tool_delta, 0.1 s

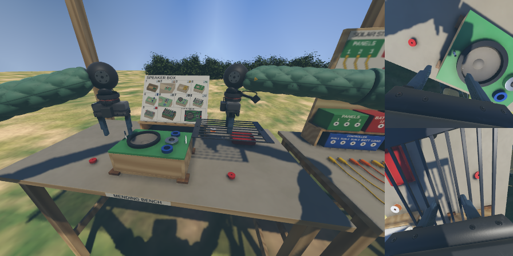R 159 236 509, 0 100 0, -14 0 -99, 54. L -298 233 462, 0 100 0, 100 0 9, 81. Camera 397, 0 42 91, 100 0 0

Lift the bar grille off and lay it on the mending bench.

R515498545500500500482 L503525491500500519500
